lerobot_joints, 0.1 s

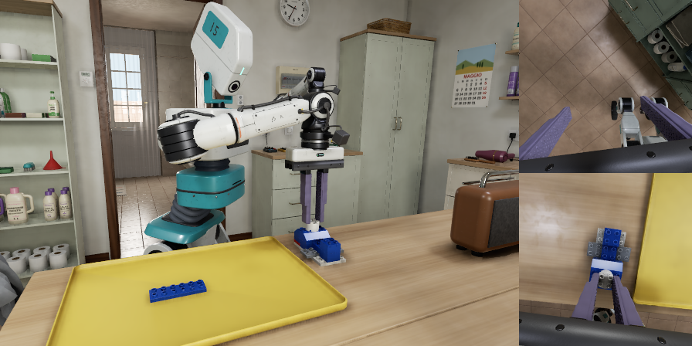R joints 94 59 -80 98 94 -103 92, 465 -322 77, 1 0 -100, -78 -62 -1, 25. L joints 132 61 -98 107 -61 111 -121, 368 301 218, 0 -1 -100, 15 -99 1, 128. Torso joints 284. Base. Camera 570 -1048 315, -31 93 -18, 95 31 1
{"right_j1.pos": 94.2, "right_j2.pos": 58.6, "right_j3.pos": -79.7, "right_j4.pos": 98.0, "right_j5.pos": 94.0, "right_j6.pos": -102.9, "right_j7.pos": 91.6, "right_grip.pos": 19, "left_j1.pos": 131.8, "left_j2.pos": 60.9, "left_j3.pos": -97.6, "left_j4.pos": 106.8, "left_j5.pos": -61.0, "left_j6.pos": 111.1, "left_j7.pos": -121.1, "left_grip.pos": 100, "t1.pos": 283.7, "forward.pos": 0.0, "left.pos": 0.0, "turn_left.pos": 0.0}

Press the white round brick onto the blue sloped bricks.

{"right_j1.pos": 94.4, "right_j2.pos": 58.4, "right_j3.pos": -79.8, "right_j4.pos": 98.0, "right_j5.pos": 93.8, "right_j6.pos": -103.5, "right_j7.pos": 91.2, "right_grip.pos": 29, "left_j1.pos": 131.8, "left_j2.pos": 60.9, "left_j3.pos": -97.6, "left_j4.pos": 106.9, "left_j5.pos": -61.0, "left_j6.pos": 111.0, "left_j7.pos": -121.1, "left_grip.pos": 100, "t1.pos": 283.7, "forward.pos": 0.0, "left.pos": 0.0, "turn_left.pos": 0.0}
